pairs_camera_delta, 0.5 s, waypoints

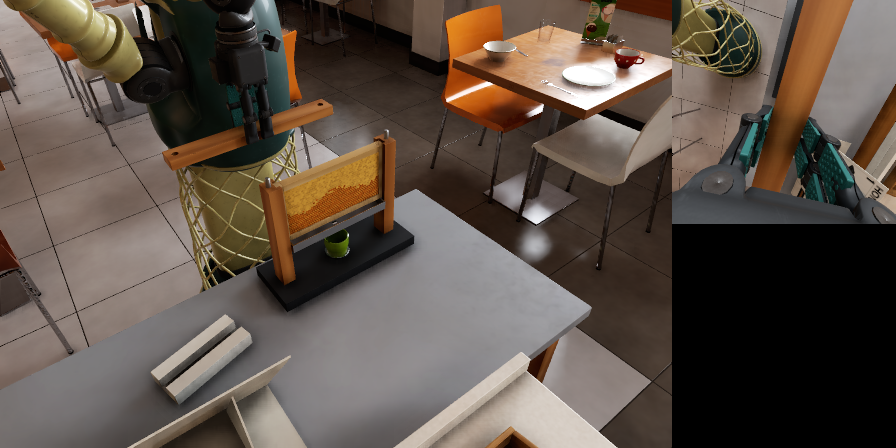R -149 -176 865, 4 77 64, 56 51 -65, 39. Base. Camera 810, -5 -77 -64

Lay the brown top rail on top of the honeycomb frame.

position x=+107 y=-23 z=+50 rotation rx=+0.1 ry=+0.3 rz=-0.3 grip=-19 | base forward=+0 left=+0 turn_left=+0.0
